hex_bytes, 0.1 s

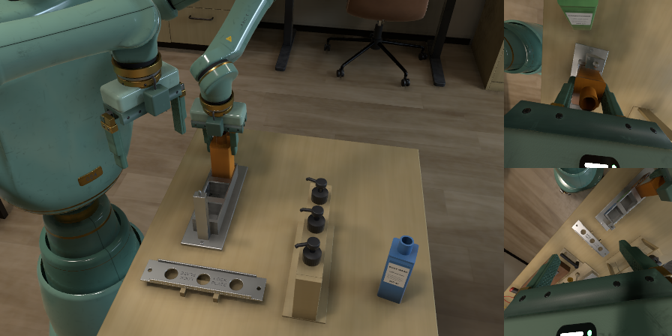R -164 469 604, 0 100 0, 67 0 74, 110. L -69 660 831, 3 99 13, 98 0 -20, 44. Base. Camera 776, 0 66 75, 100 0 0

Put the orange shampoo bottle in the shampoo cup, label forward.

800800800800800800000800800800800800800630800800800
